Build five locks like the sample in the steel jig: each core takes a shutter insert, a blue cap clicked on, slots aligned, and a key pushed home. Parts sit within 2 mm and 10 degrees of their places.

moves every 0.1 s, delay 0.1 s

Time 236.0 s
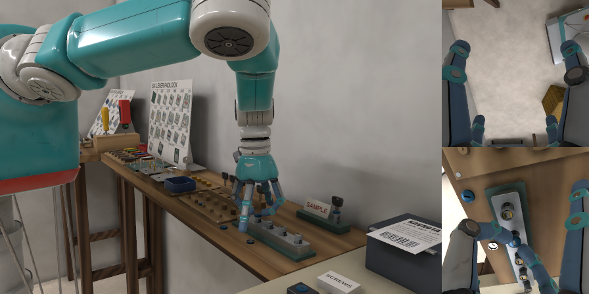C510 R520565425505600498591495459016t500485611i583500619m500515611r413500616e505479364 L322516567500600499597500474126t500573623i573500623m500427623r427500623e266460521

Rt500495500i509500494m500506500r494500495
Ri511500492
Ri509500493
Ri506500495
Rr496500497
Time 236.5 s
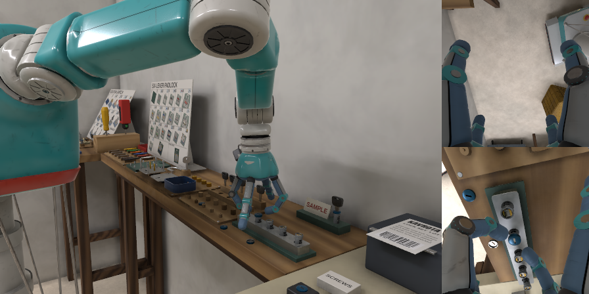C510 R520565426505600498591495459027t500480611i594500611m500520611r410500614e505479364 L322516567500600499597500474126t500573623i573500623m500427623r427500623e266460521

R500496499
R498493500500499500500i501500499
R490490502500494500500i501500499r497500497
R481490505500487501500t500503501m500497500r497500497
R469495513500479502500t500503499i499500500m500495498r498500498
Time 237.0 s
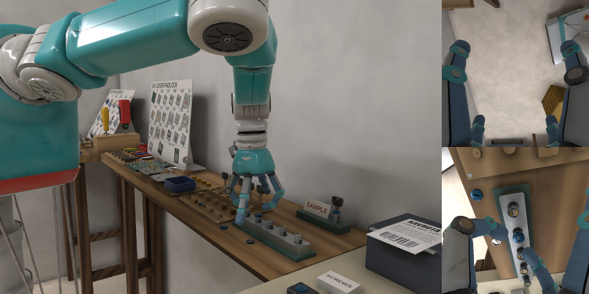C510 R516562426505600498595495468027t500480611i596500609m500520611r407500611e504478363 L322516567500600499597500474126t500573623i573500623m500427623r427500623e266460521

R461500522499472502500t500502500i501500500m500498500r497500497
R463502533499468502500t500503498i499500501m500494497r498500498e516512529
R469502542500467502500t500499501i501500499m500501501r497500497
R474503547500467502500t500500501m500501501r498500498
R476504547500467502500i501500499r498500498
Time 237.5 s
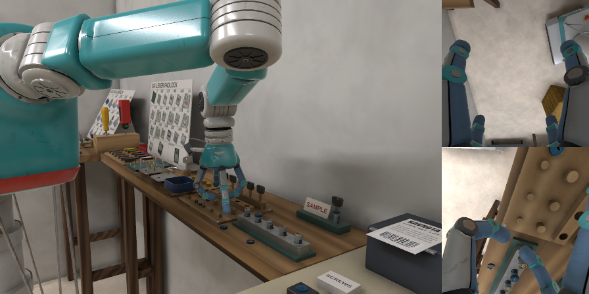C510 R498563444502600499597498525021t500482611i595500609m500517610r408500612e512485379 L322516567500600499597500474126t500573623i573500623m500427623r427500623e266460521

R477503546501468502500r496500496
R478502542501471501500
R484501530500479501500
R491500518500488501500
R496499507501495500500
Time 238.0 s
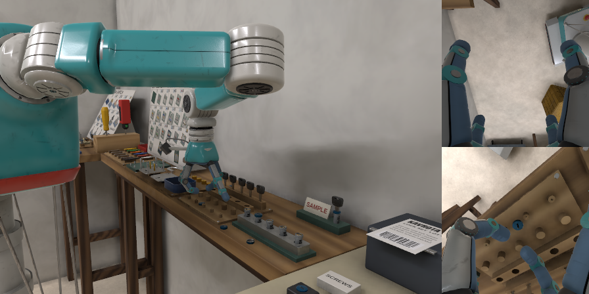C510 R489565463500600499577501564022t500483611i596500608m500518611r408500612e515493399 L322516567500600499597500474126t500573623i573500623m500427623r427500623e266460521

hold
hold
hold
R500504498
R500510497
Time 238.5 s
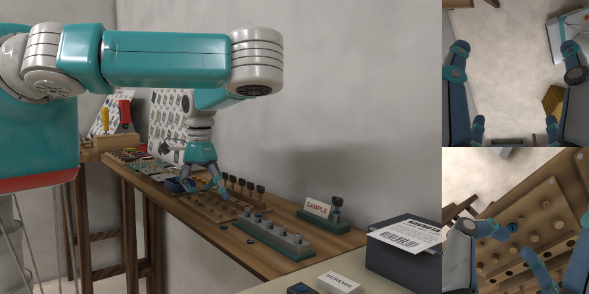C510 R489566463500600500576500565022t500483611i596500608m500518611r408500612e515494399 L322516567500600499597500474126t500573623i573500623m500427623r427500623e266460521

R500515497
R500517497499500500500
R500513498
R500507499
hold
